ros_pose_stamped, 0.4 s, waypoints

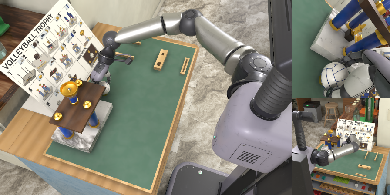R 581 -137 59, 0 0 -100, 34 94 0, 52, tips 13 7 104, 20 72 105, 5 72 106, -8 33 55. Base. Camera 207 372 866, 19 -53 -83, -94 -33 -1
pose: {position: {x: 0.5810, y: -0.1367, z: 0.0587}, orientation: {x: -0.172, y: -0.985, z: 0.000, w: 0.000}}
gripper: {position: 0.0524}
thumb: {thumb_x: 0.0129, thumb_y: 0.0066, thumb_z: 0.1043}
index: {index_x: 0.0199, index_y: 0.0717, index_z: 0.1052}
middle: {middle_x: 0.0049, middle_y: 0.0716, middle_z: 0.1057}
ring: {ring_x: -0.0084, ring_y: 0.0335, ring_z: 0.0553}
base: {forward: 0.0000, left: 0.0000, turn_left: 0.000}

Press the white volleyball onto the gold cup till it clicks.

pose: {position: {x: 0.5810, y: -0.1367, z: 0.0586}, orientation: {x: -0.172, y: -0.985, z: 0.000, w: 0.000}}
gripper: {position: 0.0346}
thumb: {thumb_x: 0.0142, thumb_y: 0.0308, thumb_z: 0.1005}
index: {index_x: 0.0189, index_y: 0.0598, index_z: 0.1042}
middle: {middle_x: 0.0049, middle_y: 0.0614, middle_z: 0.1031}
ring: {ring_x: -0.0084, ring_y: 0.0335, ring_z: 0.0523}
base: {forward: 0.0001, left: 0.0000, turn_left: 0.000}
